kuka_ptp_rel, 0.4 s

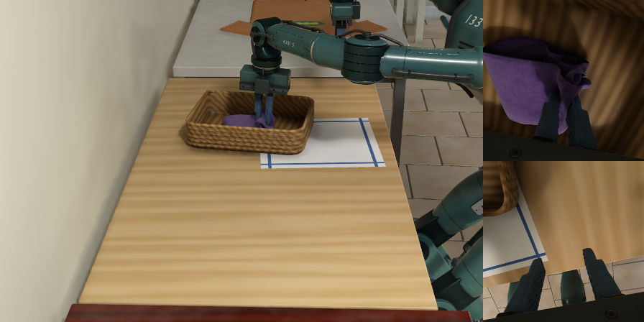R joints 103 48 -82 116 -74 102 -109, 382 -175 161, 0 0 -100, 0 -100 0, 46. L joints 94 2 -97 56 94 -84 -45, 565 -11 44, 6 -1 -100, -99 16 -6, 11. Torso joints 254. Base. Camera 507 1676 758, 6 -90 -44, -100 -6 -2

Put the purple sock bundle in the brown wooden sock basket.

L: PTP_REL {A1 -0.17, A2 -0.29, A3 0.09, A4 -0.71, A5 0.20, A6 -0.29, A7 -0.44}
L: GRIP(0.9)
